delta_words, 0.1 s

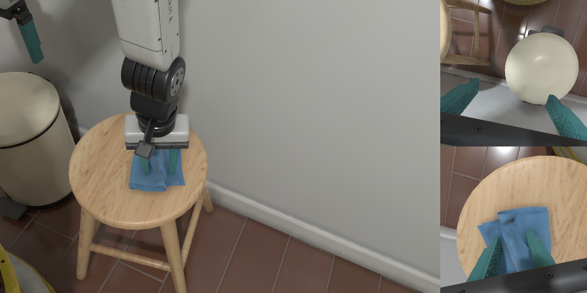R -55 644 402, 0 100 0, -100 0 -10, 40. L -374 536 608, 0 100 0, -92 0 39, 110. Camera 1114, 9 81 58, 99 -11 0

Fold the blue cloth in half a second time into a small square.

R right 14 away 6 L right 0 tipaway 0
